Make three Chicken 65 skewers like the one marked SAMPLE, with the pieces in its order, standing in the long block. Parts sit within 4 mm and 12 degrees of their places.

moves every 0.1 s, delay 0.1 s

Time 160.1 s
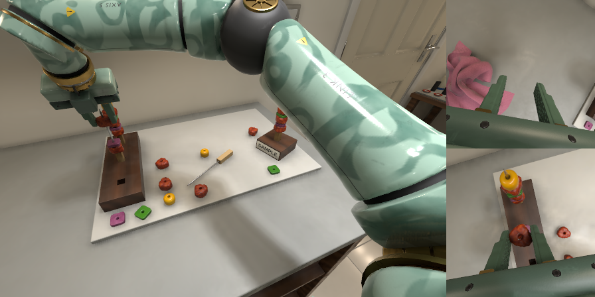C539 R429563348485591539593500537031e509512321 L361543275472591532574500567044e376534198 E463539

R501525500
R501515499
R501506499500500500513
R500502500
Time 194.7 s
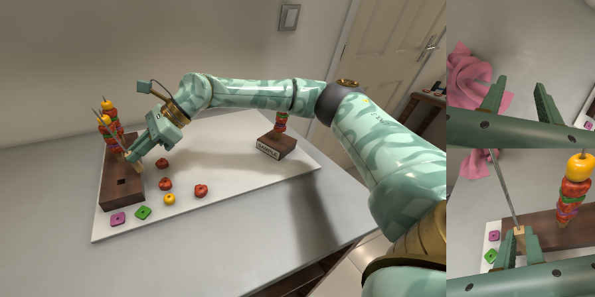C539 R444574331424554465458500591015e557546339 L361543275472591531574500567044e376534198 E463539

R486504492496504511500
R492505495497503508500
hold
hold
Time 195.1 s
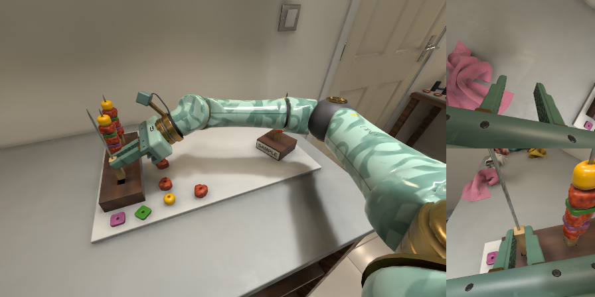C539 R437576327414539466463500593015e556554339 L361543275472591531574500567044e376534198 E463539

R500500499
hold
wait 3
R500499498
hold
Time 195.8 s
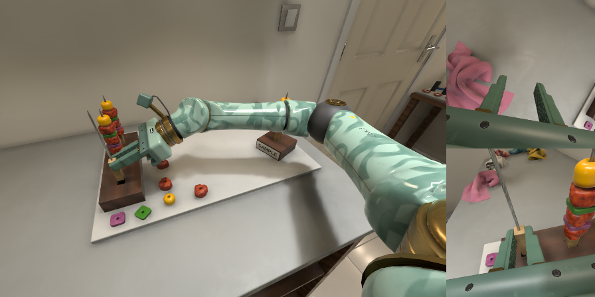C539 R436576327414538466464500593015e556555339 L361543275472591531574500567044e376534198 E463539

hold
hold
R502501500499499502500
R503502500
R501503499
